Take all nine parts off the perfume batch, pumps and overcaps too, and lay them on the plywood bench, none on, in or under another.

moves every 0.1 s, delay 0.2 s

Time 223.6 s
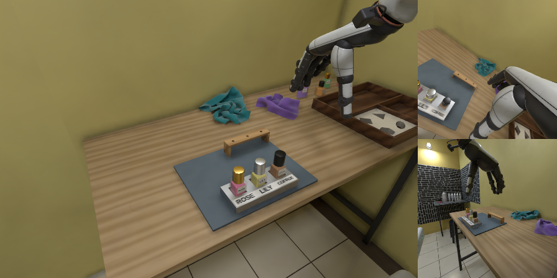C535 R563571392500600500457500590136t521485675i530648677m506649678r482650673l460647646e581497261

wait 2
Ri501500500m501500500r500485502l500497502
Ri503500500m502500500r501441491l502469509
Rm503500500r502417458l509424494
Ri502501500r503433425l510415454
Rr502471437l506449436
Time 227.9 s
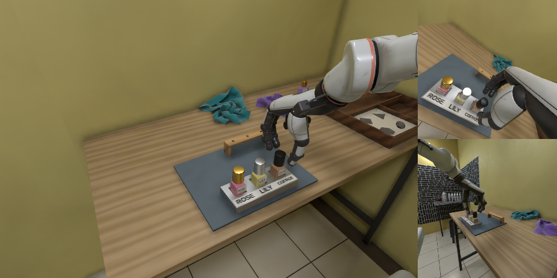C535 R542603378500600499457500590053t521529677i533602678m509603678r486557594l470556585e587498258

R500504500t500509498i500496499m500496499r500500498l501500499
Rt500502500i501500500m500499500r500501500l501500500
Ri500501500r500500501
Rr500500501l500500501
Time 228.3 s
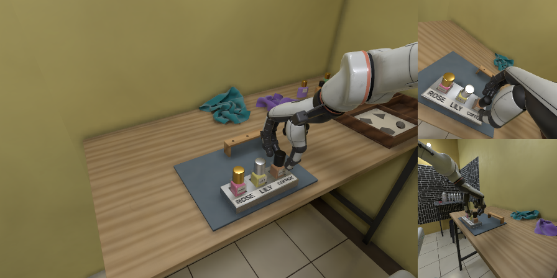C535 R542607378500600500457500590039t522537676i533597677m509598677r486557593l470556584e586497260

Rt500501500
Rt500506500i500496500m500496500
hold
Rt500505500i500496500m500495500
Rt500505500i500496500m500496500
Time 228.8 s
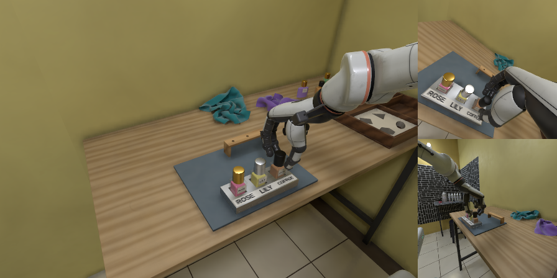C535 R542607378500600500457500590037t521538677i533597678m509596678r486557594l470556585e586497260

Rt500504500i500496500m500496500
Rt500504500i500496500m500495500
Rt500505500i500496500m500495500
Rt500505500i500496500m500495500
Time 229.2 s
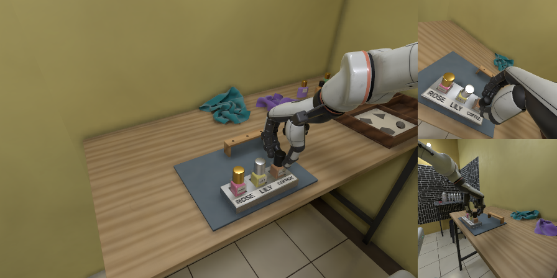C535 R542607378500600500457500590026t522544677i533592678m509591678r486557594l470556585e586497260

Rt500501500i500501500m500499500
Rt500507497i500498499m500497498r500500498l501500498
Rt501514495i499494498m500494497r500500496l501500496
Rt501519494i499491497m500491496r500500496
Rt501517495r500500496l501501496
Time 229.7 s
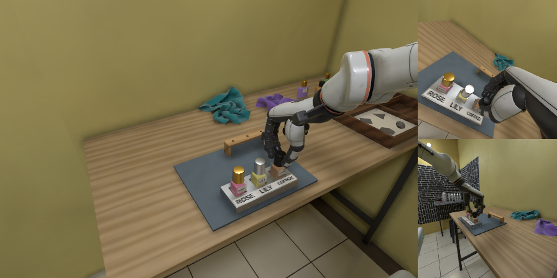C535 R542607378500600500457500590021t522546677i534590678m509588678r486557594l470556584e586497260

Rr500500496l501501496
Rr500500496
Rr500501496l500501497
Rr500501496l500501497
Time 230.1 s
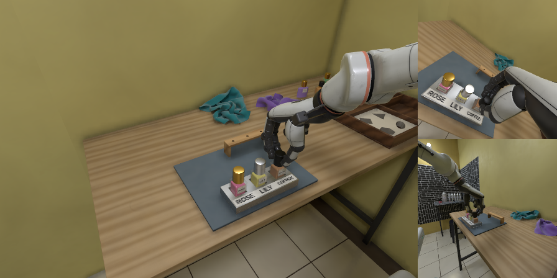C535 R542607378500600500457500590018t522548676i534589677m509588677r486557588l470556579e586497260

hold
Rr499501496l500501497
hold
R501498500
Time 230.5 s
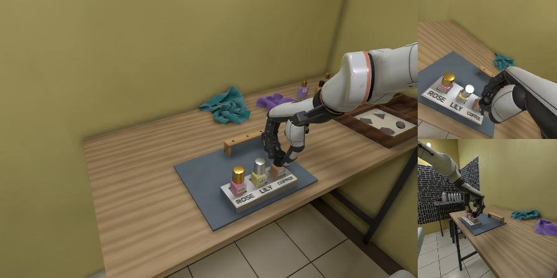C535 R542607378500600500457500590018t522548676i534588677m509588677r486558583l470558575e586497260

R501496500r500502499l500501499
R500495500
R500496500
R500496500r499502499
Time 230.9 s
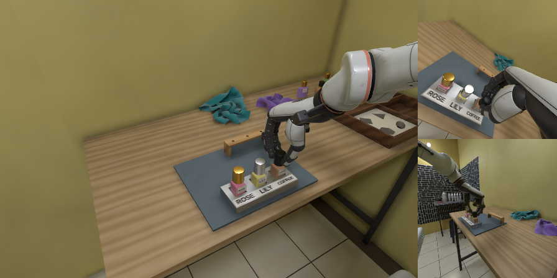C535 R542606378500600500457500590018t522548676i534588677m509588677r486559580l469559573e586497260

R501496500
R501496500
R500496500
R500495500
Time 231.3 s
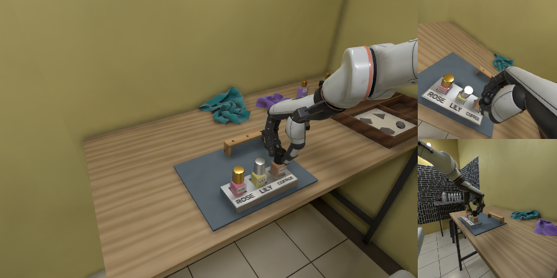C535 R542605378500600500457500590018t522548676i534588677m509588677r485561579l469560572e587497259

hold
hold
hold
hold
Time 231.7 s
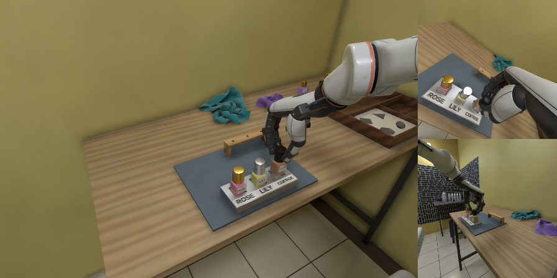C535 R542603378500600500457500590018t522548676i534588677m509588677r485561579l469560572e587498258

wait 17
Rt502516495
hold
hold
R500500499
R500501499
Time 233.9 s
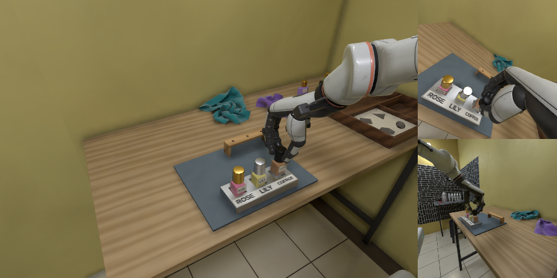C535 R542603378500600500457500590018t522548676i534588677m509587677r485561579l469560572e587498259

R501502500
R501503500
R500504500
R500504500
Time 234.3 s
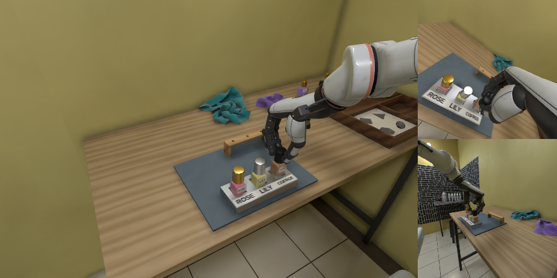C535 R542604378500600500457500590018t522548676i534588677m509587677r485561579l469560572e587497259

R500504500
R500503500
R500502500
R501502500
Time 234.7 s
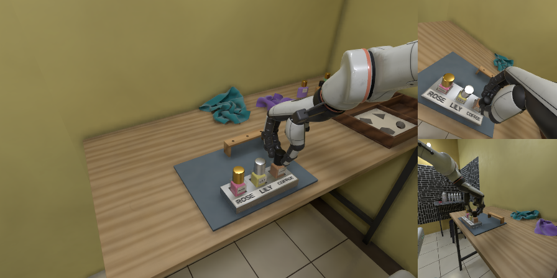C535 R542606378500600500457500590018t522548676i534588677m509587677r485561579l469560572e586497260

hold
R500500499500500501500
R500499499
hold
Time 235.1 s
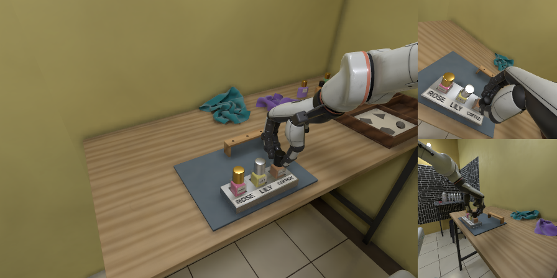C535 R542607378500600500457500590018t522548676i534588677m509587677r485561579l469560572e586497260

hold
R500499500500499500500
R500499500500497500500
R500499500500496500500
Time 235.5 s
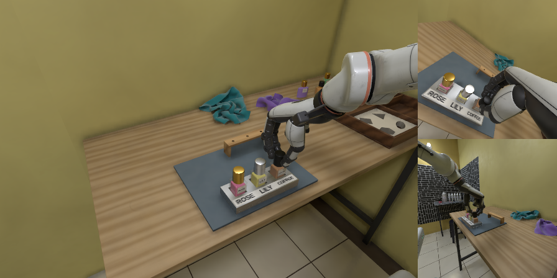C535 R542607377499600500457500590018t522548676i534588677m509587677r485561579l469560572e586497260

R500499500500496500500
R500500500500496500500
R500500500500496500500
R500499500500496501500
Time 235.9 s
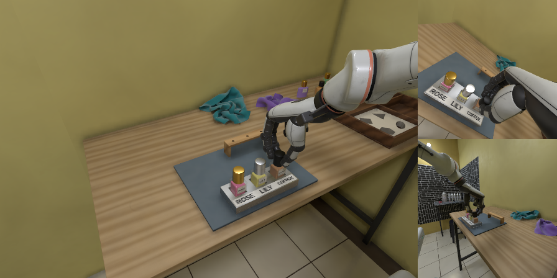C535 R541607377499600500452500588018t522548676i534589677m509587677r485561579l469560572e586497261

R500499500500496501500
R500499500500496500500
R500499500500496500500
R500499500500496500500
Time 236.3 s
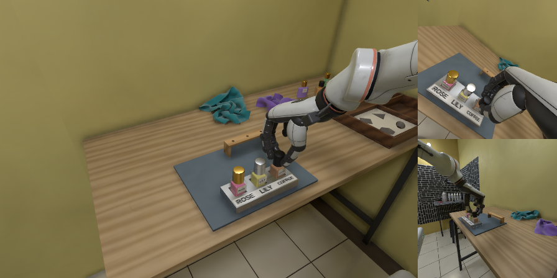C535 R541607377499600500446500584018t523548676i534589677m509587677r485561579l469560572e585497261

R501499500500496500500
R501499500500496501500
R500499500500496501500
R500500500500496500500t498516495
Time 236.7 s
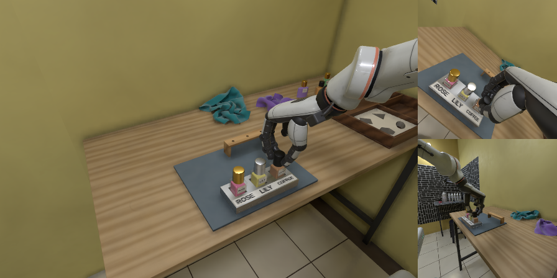C535 R541607378499600500442500581018t524548676i534589677m509587677r485561579l469560572e585497262

R500500500500496500500
R500500499499496500500
R500500499499496500500
R500500500500497500500
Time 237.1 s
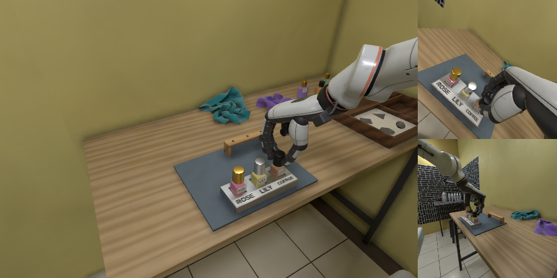C535 R541607378499600500437500578018t524548676i534589677m509587677r485561579l469560572e584496264

hold
R501499500500498500500
hold
R500499500500498500500
